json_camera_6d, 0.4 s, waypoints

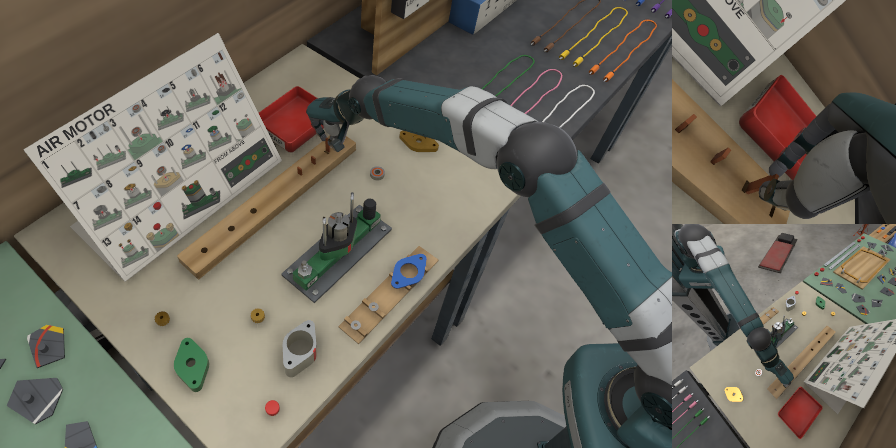R -20 -185 1222, 6 46 89, -73 -58 35, 1, tips 15 35 124, 16 56 126, 6 45 65. Base. Camera 964, 0 -58 -82
{"arm": {"position": [-0.020, -0.185, 1.222], "rotation": [-0.678, 0.671, -0.299, -0.732, -0.584, 0.349], "gripper": 0.001, "thumb": [0.015, 0.035, 0.124], "index": [0.016, 0.056, 0.126], "middle": [0.006, 0.045, 0.065]}, "base": [0.000, 0.000, 0.000]}

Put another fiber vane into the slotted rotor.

{"arm": {"position": [0.002, -0.133, 1.072], "rotation": [-0.636, 0.693, -0.339, -0.772, -0.567, 0.287], "gripper": 0.000, "thumb": [0.015, 0.043, 0.122], "index": [0.017, 0.048, 0.123], "middle": [0.006, 0.045, 0.065]}, "base": [0.000, 0.000, 0.000]}
